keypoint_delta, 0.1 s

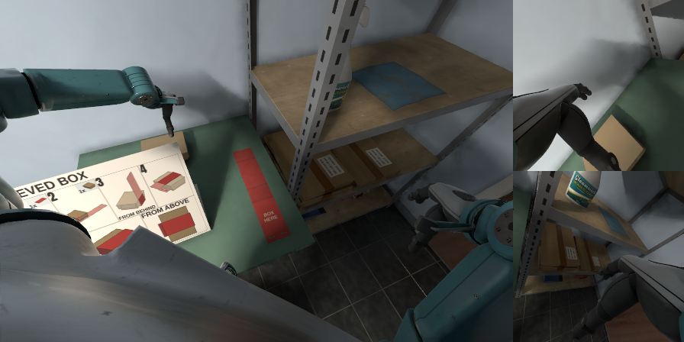R 321 397 165, 0 100 0, 42 0 91, 96, tips 15 -12 123, 21 106 124, 4 106 125. L -286 478 564, 0 100 0, 17 0 -99, 96, tips 15 35 107, 21 -128 108, 4 -129 109. Base. Head 25 54. Camera 651, 0 81 59, 100 0 0

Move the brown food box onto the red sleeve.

R500500500 L467530497510500502490500498t500500500m500499500 B500500500
